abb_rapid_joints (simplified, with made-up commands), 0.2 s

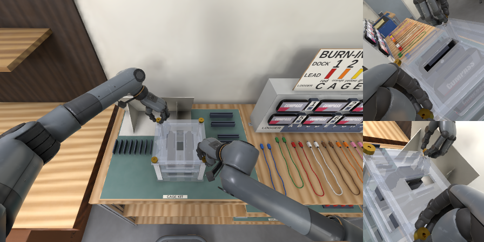R joints 0 47 -47 133 8 -64 38, 403 -93 228, 0 1 -100, 89 45 0, 16, tips 16 31 123, 25 62 125, 6 65 124, -13 57 121. L joints 52 37 -51 71 96 -72 -69, 598 99 230, 0 1 -100, 17 99 1, 14, tips 18 -30 123, 25 -59 124, 6 -63 125, -13 -55 121. Torso joints 927. Base. Head -1 52. Camera 123 -1 816, 62 -1 -78, -1 -100 0
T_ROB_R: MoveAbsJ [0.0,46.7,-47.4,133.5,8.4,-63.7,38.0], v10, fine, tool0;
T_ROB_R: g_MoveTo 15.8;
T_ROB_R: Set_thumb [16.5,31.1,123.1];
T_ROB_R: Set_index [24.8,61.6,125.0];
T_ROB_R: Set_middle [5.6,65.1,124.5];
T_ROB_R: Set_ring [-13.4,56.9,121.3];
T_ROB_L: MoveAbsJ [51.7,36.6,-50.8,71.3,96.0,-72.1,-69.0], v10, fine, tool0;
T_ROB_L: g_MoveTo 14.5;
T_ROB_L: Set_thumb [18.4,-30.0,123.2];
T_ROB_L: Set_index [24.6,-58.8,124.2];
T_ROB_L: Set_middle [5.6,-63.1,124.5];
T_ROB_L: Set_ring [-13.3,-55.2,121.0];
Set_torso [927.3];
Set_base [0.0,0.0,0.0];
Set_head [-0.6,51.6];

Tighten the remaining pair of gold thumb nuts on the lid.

T_ROB_R: MoveAbsJ [-3.7,33.6,-49.3,129.9,-11.7,-78.8,56.1], v300, fine, tool0;
T_ROB_R: g_MoveTo 0.8;
T_ROB_R: Set_thumb [19.3,43.0,119.5];
T_ROB_R: Set_index [23.7,53.2,122.2];
T_ROB_R: Set_middle [5.6,60.0,122.7];
T_ROB_R: Set_ring [-13.1,57.6,121.3];
T_ROB_L: MoveAbsJ [59.3,27.6,-52.0,53.8,99.0,-86.0,-92.5], v400, fine, tool0;
T_ROB_L: g_MoveTo 0.5;
T_ROB_L: Set_thumb [16.5,-40.7,120.3];
T_ROB_L: Set_index [24.5,-52.0,122.0];
T_ROB_L: Set_middle [5.6,-57.9,122.7];
T_ROB_L: Set_ring [-12.9,-55.9,121.0];
